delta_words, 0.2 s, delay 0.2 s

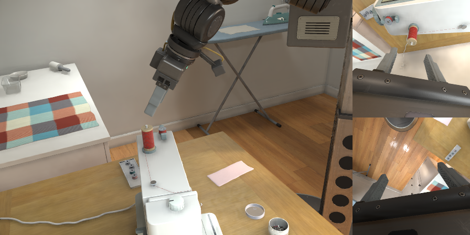R 153 52 1269, 0 100 0, -38 0 -92, 110. L -66 292 660, -49 87 10, -22 -1 -98, 60. Camera 1467, -3 45 89, 100 7 0

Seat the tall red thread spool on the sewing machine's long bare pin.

done
